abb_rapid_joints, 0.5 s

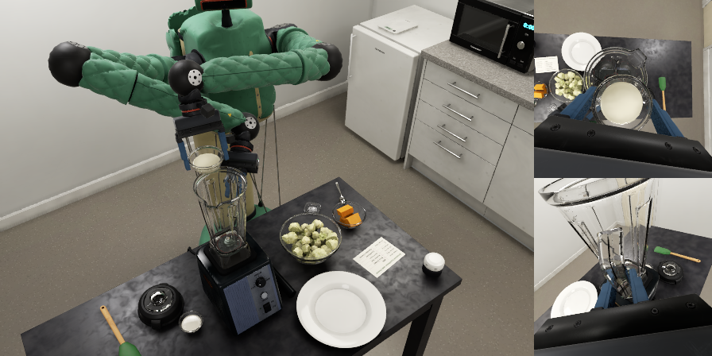R joints -38 134 36 131 54 -89 -56, 706 -368 357, 62 -60 -50, -69 -72 0, 23. L joints 108 -15 -76 67 -102 97 69, 721 -439 524, 41 -9 -91, -21 -98 0, 90. Torso joints 763. Camera 1597 -787 1267, -65 39 -66, 54 84 -4
T_ROB_R: MoveAbsJ [-38.1,134.2,35.7,131.5,53.8,-89.2,-56.2], vmax, fine, tool0;
T_ROB_R: g_MoveTo 23.2;
T_ROB_L: MoveAbsJ [108.3,-15.4,-75.5,66.9,-101.7,97.1,69.4], vmax, fine, tool0;
T_ROB_L: g_MoveTo 89.9;
Set_torso [762.6];

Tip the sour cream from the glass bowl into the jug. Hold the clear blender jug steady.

T_ROB_R: MoveAbsJ [-38.1,134.2,35.7,131.5,53.7,-89.0,-56.3], vmax, fine, tool0;
T_ROB_R: g_MoveTo 10.1;
T_ROB_L: MoveAbsJ [108.0,-15.7,-74.7,65.4,-99.4,97.8,70.3], vmax, fine, tool0;
T_ROB_L: g_MoveTo 75.0;
